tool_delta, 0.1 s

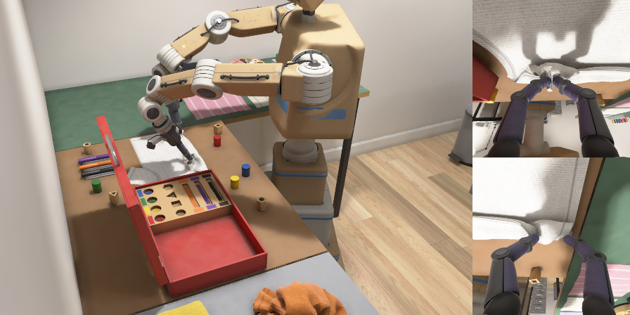R -214 863 1515, 13 99 6, -40 0 92, 40, tips 0 -29 146, 0 28 147. L -154 864 1317, 46 87 20, -40 0 92, 1, tips 0 10 147, 0 -7 147. Base. Camera 905, 1 55 83, 100 -1 0

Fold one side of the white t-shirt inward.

R508500486500509500501t500500500i500500500 L500500500500500500499t500482491i500526485 B500500500
